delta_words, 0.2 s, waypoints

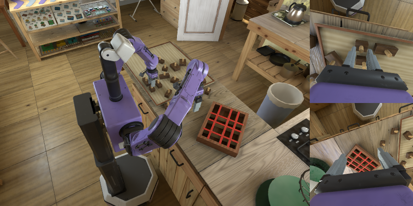R 179 730 647, 0 100 0, -39 0 92, 94. L -27 982 1056, 0 100 0, -48 0 88, 34. Base. Camera 1067, 0 75 66, 100 0 0

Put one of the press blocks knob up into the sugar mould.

R right 0 L right 1 down 14 away 1 B500500500
